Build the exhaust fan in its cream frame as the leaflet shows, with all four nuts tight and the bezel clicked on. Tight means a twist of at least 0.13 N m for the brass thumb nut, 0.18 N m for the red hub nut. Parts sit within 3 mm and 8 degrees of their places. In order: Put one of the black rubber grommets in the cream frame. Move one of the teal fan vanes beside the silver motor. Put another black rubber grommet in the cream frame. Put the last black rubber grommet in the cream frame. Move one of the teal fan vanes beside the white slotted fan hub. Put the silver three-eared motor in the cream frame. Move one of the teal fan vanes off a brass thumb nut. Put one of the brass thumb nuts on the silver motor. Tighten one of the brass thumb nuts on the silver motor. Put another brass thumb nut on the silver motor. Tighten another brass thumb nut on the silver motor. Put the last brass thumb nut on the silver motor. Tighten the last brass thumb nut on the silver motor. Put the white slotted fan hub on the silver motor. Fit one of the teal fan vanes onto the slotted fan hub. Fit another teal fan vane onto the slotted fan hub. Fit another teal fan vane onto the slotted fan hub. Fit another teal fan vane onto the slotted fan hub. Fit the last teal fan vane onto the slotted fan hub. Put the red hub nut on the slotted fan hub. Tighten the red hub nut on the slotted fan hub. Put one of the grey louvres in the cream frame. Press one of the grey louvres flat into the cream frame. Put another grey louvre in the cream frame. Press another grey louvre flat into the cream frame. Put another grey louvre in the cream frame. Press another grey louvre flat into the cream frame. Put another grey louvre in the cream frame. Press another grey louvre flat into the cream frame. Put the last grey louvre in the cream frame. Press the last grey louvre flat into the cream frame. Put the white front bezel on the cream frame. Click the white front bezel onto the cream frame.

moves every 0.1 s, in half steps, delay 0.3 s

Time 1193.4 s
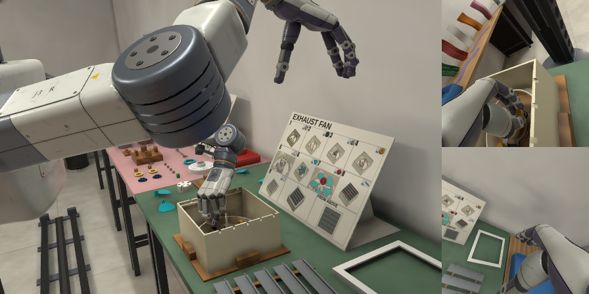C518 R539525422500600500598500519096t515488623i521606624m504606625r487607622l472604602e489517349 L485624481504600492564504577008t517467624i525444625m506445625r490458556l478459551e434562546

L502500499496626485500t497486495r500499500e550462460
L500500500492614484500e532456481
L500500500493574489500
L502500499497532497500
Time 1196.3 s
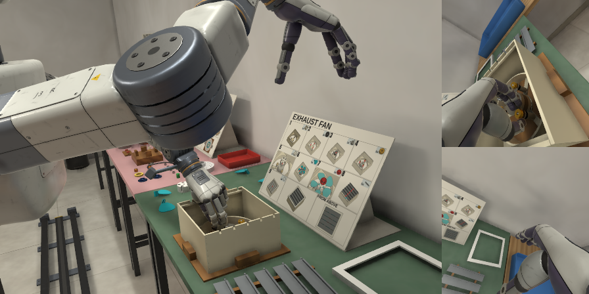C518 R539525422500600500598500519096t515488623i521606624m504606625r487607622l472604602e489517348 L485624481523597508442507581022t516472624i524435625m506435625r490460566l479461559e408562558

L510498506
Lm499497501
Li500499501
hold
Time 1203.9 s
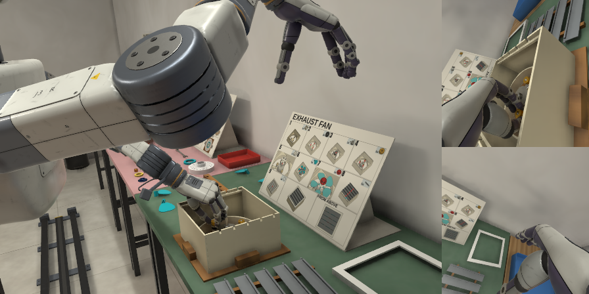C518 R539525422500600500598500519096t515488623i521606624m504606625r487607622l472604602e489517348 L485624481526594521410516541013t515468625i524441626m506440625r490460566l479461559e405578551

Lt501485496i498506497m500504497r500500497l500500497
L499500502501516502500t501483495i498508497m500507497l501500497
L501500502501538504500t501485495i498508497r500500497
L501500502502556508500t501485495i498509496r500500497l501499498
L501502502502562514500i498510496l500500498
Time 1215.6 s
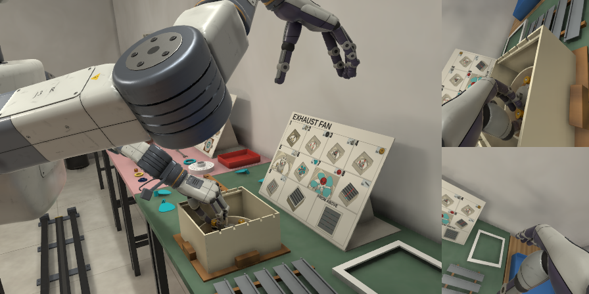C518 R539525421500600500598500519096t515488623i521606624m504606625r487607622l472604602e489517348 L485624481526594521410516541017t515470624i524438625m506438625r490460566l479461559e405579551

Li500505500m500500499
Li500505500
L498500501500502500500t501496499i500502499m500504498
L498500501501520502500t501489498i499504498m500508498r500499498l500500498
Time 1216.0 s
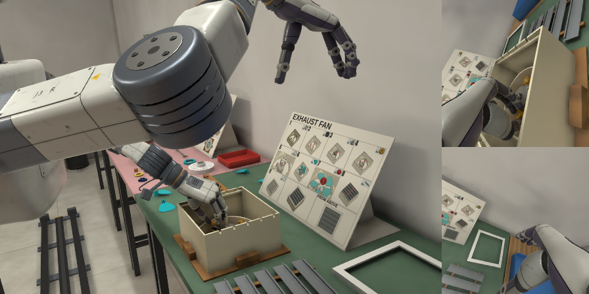C518 R539525421500600500598500519096t515488623i521606624m504606625r487607622l472604602e489517348 L485624481526594521410516541014t515470624i524442625m506442626r490460566l479461559e405579551

L499502502501542504500t502483495i498507496m500510496r500500497l501500497
L499502504503560510500t502480493i498509496m500511495
L499502504502568514500t501479492i498510496r500500497l501499498
L501502504501570518500r500500497l500500498
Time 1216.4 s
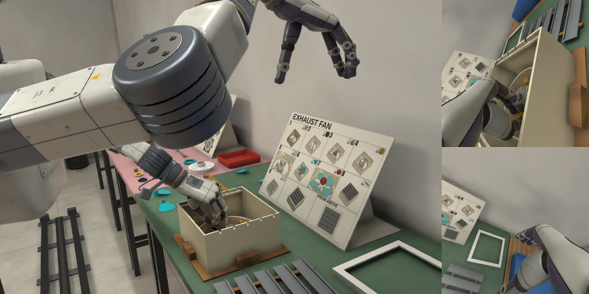C518 R539525421500600500598500519096t515488623i521606624m504606625r487607622l472604602e489517348 L485624481527594520412515545010t515469624i524444625m506444625r490460566l478461559e405578551

L503502503501570520500l500500498
L503502503505568519500i497510496r500500497l500500498
L503502503506572517500
L501502504505576511500r500499497l500499498
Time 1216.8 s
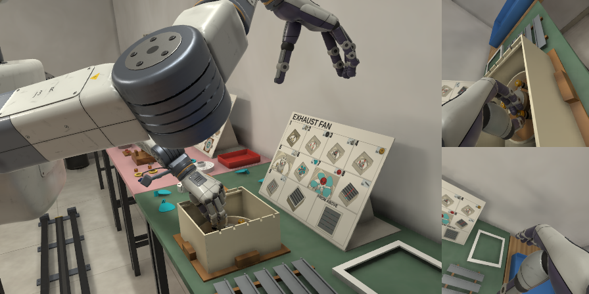C518 R539525422500600500598500519096t515488623i521606624m504606625r487607622l472604602e489517348 L485624481525596510438508578008t516467624i524444625m507445624r490460562l479460556e407564558

L502504506501582510500
L503504505499588513500
L505504505498596517500t498481493r499499499l500499498
L505504503501600518500
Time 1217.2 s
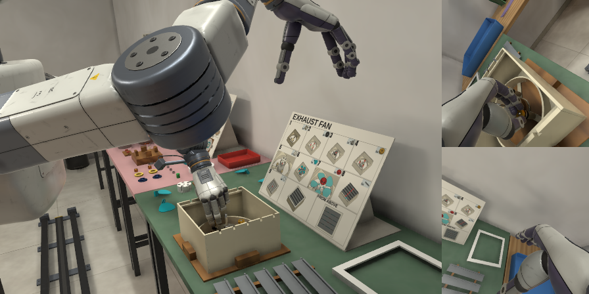C518 R539525421500600500598500519096t515488623i521606624m504606625r487607622l472604602e489517348 L485624481518598503480501598008t517467624i524444625m507446624r491460559l479460553e417557557

L504504501502598514500
L504504501504598507500r500499499e586502434
L502504501503598503500
L502504501504598501500
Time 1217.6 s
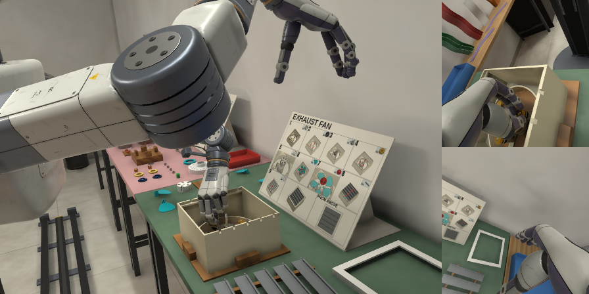C518 R539525421500600500598500519096t515488623i521606624m504606625r487607622l472604602e489517348 L485624481508599493540503592008t517467624i524443625m507445624r490459557l478459551e430560550

L502504501504598499500e564490438
L502504501500598494500t497481493r500499499
L502504501497598490500
L503504503494598485500e525484477
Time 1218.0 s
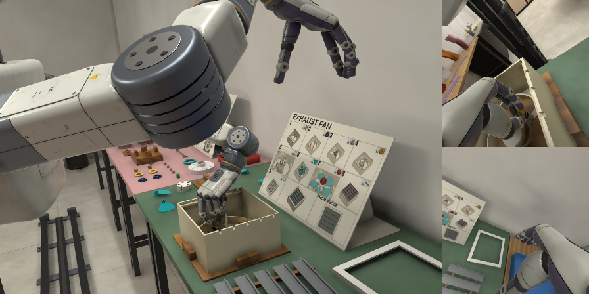C518 R539525421500600500598500519096t515488623i521606624m504606625r487607622l472604602e489517348 L485624481500600492587504549008t517467623i524443625m507445625r490458556l478458551e445560538

L503504503492590486500
L502506501494558491500
L504506501t498486495
Lt503488496i497513495m499511495
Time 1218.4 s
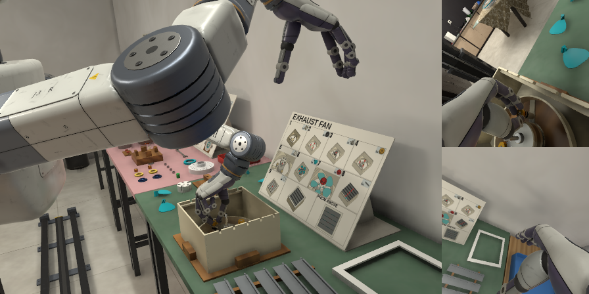C518 R539525421500600500598500519096t515488623i521606624m504606625r487607622l472604602e489517348 L485624481501599490599498486007t516465623i524443625m507445625r490457556l478458551e452557531

hold
hold
L507506502502496499500t501494498i499506498m499505498
L507506502504486501500t499500500i500499500m499500500
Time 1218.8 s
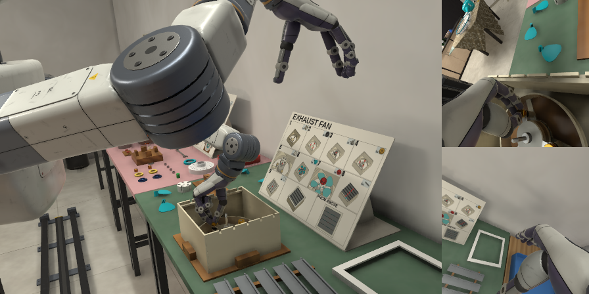C518 R538525421500600500598500519096t515488623i521606624m504606625r487607622l472604602e489517348 L485623481501599486592493461000t514459621i524442626m507446625r490457556l478458551e453556531

L506506500508458506500t499503500i500498500m500497500
L506506498514422513500t500505500i500496500m500495500
L504506499512394515500t501511501i500494499m500490499r500502502l500501502e479518516
L504506501507384513500t503515503i499494499m500489499r500501504l500501503
L501506504502382506500t504518504m500493500r500503505l501502506e443512558
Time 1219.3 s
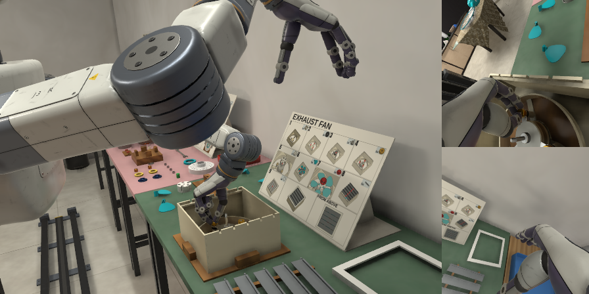C518 R539525421500600500598500519096t515488623i521606624m504606625r487607622l472604602e489517348 L485623481501599488596495472002t513459621i524440626m507445625r490457556l478458551e453556531

L499502504499382502500t502509503i500499500m500498501r500501506l500500504
L497500503498382499500t500500501i500501500l500500502
L496500501496382493500t499495500r500500504l500500502e400500577
L496500499496386486500
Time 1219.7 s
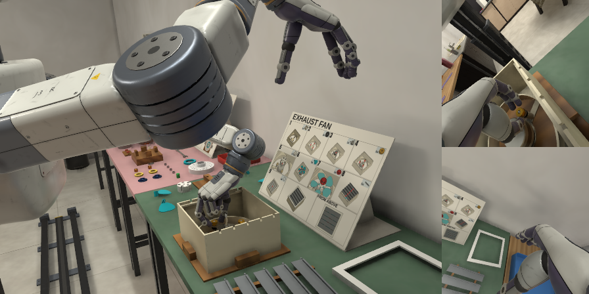C518 R539525421500600500598500519096t515488623i521606624m504606625r487607622l472604602e489517348 L486624481500600493590503543024t515473623i524434625m507434624r490459559l478460554e446560536

L496498499499390482500t500498500r500500502
L495498497501398481500l500500502
L495498495498406486500r500500501
L496498493493414489500e440508522
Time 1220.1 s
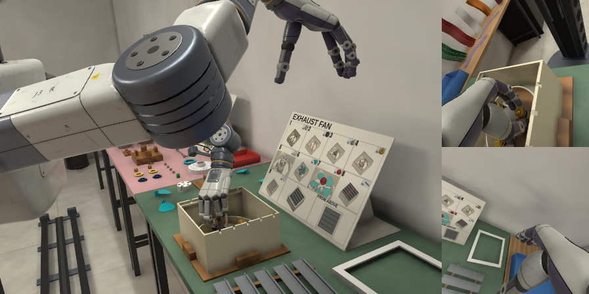C518 R539525422500600500598500519096t515488623i521606624m504606625r487607622l472604602e489517348 L486625481509600495534501594023t515472624i524435625m507434625r490460565l478460557e429560551

L497498495492432492500l501501501e451524509
hold
L500498500499488496500
L502500499499498498500
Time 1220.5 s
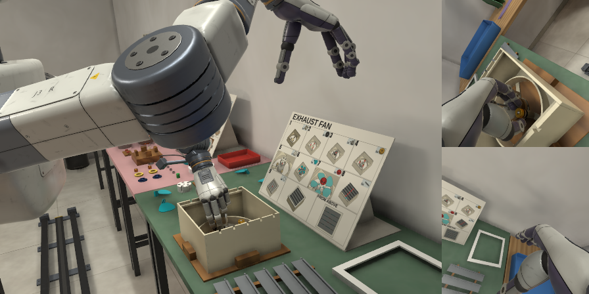C518 R539525421500600500598500519096t515488623i521606624m504606625r487607622l472604602e489517348 L485624481518598505470501595023t515472624i524435625m507434625r490460566l478460559e415558558

hold
hold
Lt500496500i500503500m499505500
hold
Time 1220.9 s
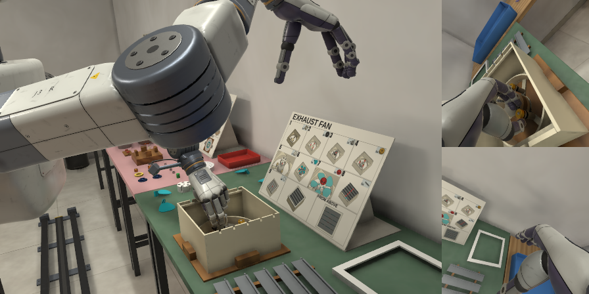C518 R539525422500600500598500519096t515488623i521606624m504606625r487607622l472604602e489517348 L485624481520598506455504589023t515472624i524435625m507434625r490460566l479461560e411561558

Lt500496500i500504500m500505500
Lt500501500i500504500m500505500
Lm500505500
Li500504500m500505500
